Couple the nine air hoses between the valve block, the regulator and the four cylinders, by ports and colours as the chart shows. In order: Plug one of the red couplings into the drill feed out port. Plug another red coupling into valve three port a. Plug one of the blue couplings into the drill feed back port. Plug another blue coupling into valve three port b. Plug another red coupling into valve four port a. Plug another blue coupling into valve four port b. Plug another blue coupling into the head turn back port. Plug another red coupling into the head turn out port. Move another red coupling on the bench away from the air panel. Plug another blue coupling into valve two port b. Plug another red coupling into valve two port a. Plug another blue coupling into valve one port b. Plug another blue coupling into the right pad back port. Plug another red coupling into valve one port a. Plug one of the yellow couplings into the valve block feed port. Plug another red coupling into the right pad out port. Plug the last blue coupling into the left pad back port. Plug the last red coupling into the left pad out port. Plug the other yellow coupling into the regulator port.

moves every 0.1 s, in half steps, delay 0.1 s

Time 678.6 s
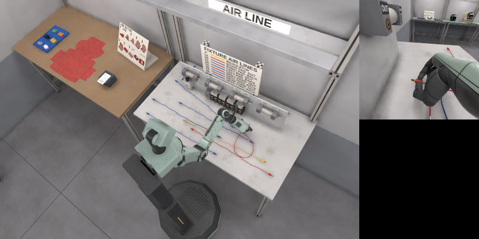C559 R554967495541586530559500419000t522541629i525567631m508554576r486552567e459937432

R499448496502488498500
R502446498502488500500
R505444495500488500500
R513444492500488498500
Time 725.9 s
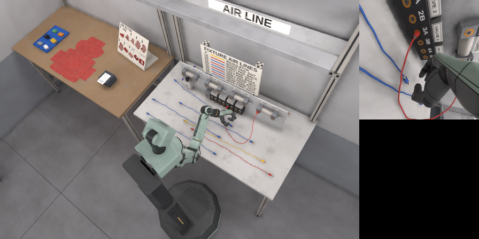C559 R525967502542577452576500565011t523535629i524578630m508553590r487548580e447940432

R503510495
R503510495
R503510495500498502500
R503510495
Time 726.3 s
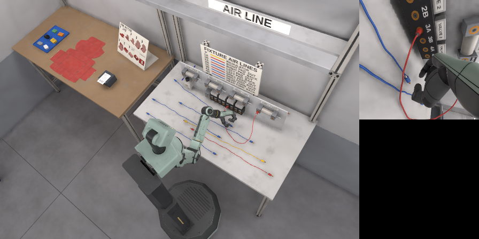C559 R526969501542577451576500565011t523535629i524578630m508553590r487548580e447940431

R503510495
R502510498498500500500
R502510500
R502510500
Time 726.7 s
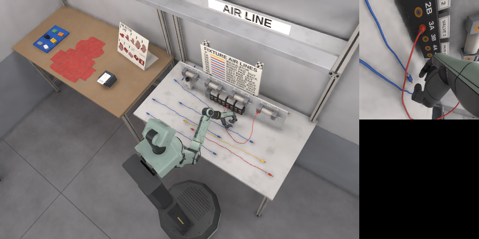C559 R526971501541577451575502566011t523535629i524578630m508553590r487548580e447940430

R502510498500498502500
R500510498
R500510500
R500512500
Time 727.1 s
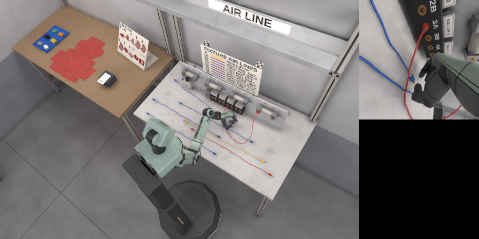C559 R526974500541577451575502566011t523535629i524578630m508553590r487548580e447941430

R500512500498500500500
R500512500
R498510502
R496506503
